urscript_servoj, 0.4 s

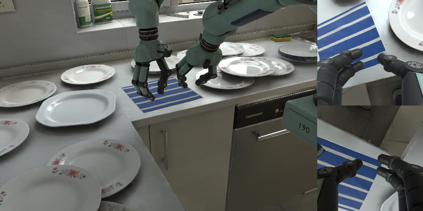R joints 27 24 -17 104 -23 50 -71, 433 -568 72, -3 6 -100, 93 38 0, 31, tips 0 -28 176, 15 26 178, -15 26 178. L joints -60 83 24 58 -48 38 67, 283 -587 75, 3 -53 -85, -96 21 -17, 30, tips 0 27 177, 15 -26 178, -15 -26 178. Torso joints 514. Camera 728 256 475, -31 -83 -46, -93 37 -4
servoj([0.4729, 0.4213, -0.2942, 1.8159, -0.3958, 0.8806, -1.2359]) # right
rq_move(204) # right
set_thumb([0.000, -0.028, 0.176]) # right
set_index([0.015, 0.026, 0.178]) # right
set_middle([-0.015, 0.026, 0.178]) # right
servoj([-1.0450, 1.4557, 0.4179, 1.0168, -0.8358, 0.6624, 1.1635]) # left
rq_move(204) # left
set_thumb([0.000, 0.027, 0.177]) # left
set_index([0.015, -0.026, 0.178]) # left
set_middle([-0.015, -0.026, 0.178]) # left
set_torso([0.514])

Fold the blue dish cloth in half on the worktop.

servoj([0.4921, 0.4588, -0.2889, 1.8282, -0.3739, 0.8196, -1.2246]) # right
rq_move(202) # right
set_thumb([0.000, -0.028, 0.177]) # right
servoj([-1.0486, 1.4830, 0.4043, 1.0185, -0.8337, 0.6257, 1.1846]) # left
set_thumb([0.000, 0.028, 0.177]) # left
set_index([0.015, -0.027, 0.179]) # left
set_middle([-0.015, -0.027, 0.179]) # left
